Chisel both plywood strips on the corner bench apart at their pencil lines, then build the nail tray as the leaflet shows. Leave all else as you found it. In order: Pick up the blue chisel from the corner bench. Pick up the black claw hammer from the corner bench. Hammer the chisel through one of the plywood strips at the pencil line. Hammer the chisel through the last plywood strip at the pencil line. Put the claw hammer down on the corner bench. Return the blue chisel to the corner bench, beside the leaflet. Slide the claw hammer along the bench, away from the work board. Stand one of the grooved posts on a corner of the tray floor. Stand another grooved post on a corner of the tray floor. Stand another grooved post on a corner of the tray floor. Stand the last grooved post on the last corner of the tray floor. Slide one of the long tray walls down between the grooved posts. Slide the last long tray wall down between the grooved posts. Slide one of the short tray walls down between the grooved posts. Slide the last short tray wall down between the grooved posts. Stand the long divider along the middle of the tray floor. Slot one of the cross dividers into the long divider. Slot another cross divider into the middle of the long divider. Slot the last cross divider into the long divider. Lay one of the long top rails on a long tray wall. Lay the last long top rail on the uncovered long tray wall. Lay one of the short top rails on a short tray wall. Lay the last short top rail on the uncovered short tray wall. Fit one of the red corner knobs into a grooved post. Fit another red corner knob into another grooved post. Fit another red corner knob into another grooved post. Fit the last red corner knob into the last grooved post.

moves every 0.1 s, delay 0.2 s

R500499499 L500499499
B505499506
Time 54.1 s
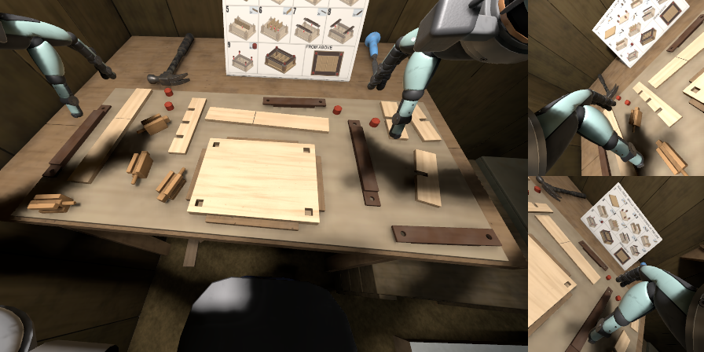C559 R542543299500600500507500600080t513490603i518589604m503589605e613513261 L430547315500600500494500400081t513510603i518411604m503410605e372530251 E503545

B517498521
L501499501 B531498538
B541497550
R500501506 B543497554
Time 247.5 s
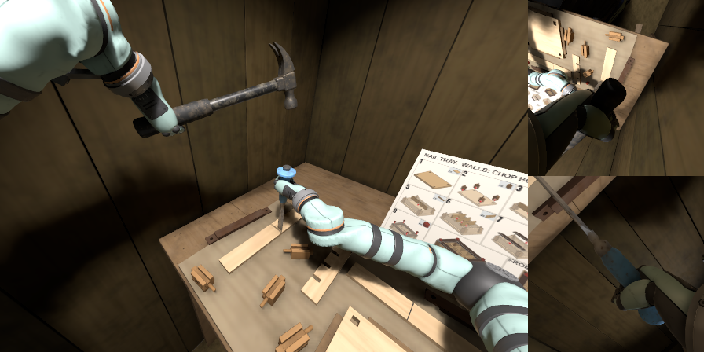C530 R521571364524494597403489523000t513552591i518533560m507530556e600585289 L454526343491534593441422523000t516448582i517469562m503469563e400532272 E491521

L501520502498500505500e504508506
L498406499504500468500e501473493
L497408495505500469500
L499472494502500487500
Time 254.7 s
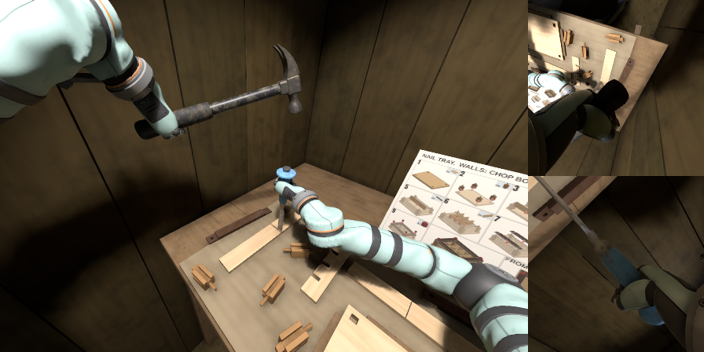C530 R521572365524494597403490523000t513553591i518533560m507530556e600585290 L454550345481533592467409526000t516448582i517469562m503468563e401539276 E491521

L498406492504500469500
L499469489502500487500
L501564496498501518500
L502613502495501536500e503539516
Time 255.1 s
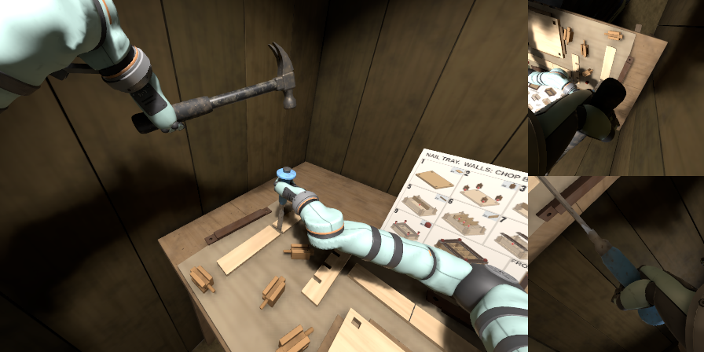C530 R521572364524492597403490523000t513553591i518533560m507530556e600585289 L454525344490535593442422523000t516448582i517469562m503468563e401531272 E491521

L500522504499500506500e503510506
L499407501504499467500e503473494
L498407493504500468500e504473493
L498471490502500488500e501496500
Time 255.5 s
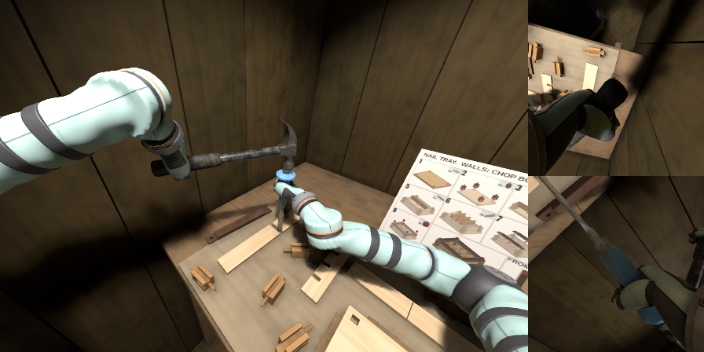C531 R521572364524493597403490523000t513552591i518533560m508530556e600585287 L454541344485534593457413525000t515448582i517469562m503466565e401533272 E491521

L501564497498500519500e499525509
L503612502496501536500
L501521503499500505500
L498407500503500467500
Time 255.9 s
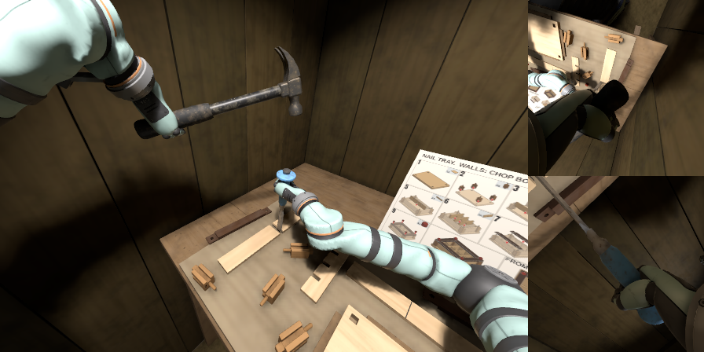C530 R521572364524492597403490523000t513552591i518533560m508530556e600586290 L454544345483534593460412525000t516448582i517469562m503468563e401540276 E491521

L497406493504500468500
L499469491503500487500
L502564497498501519500
L503613502495501536500
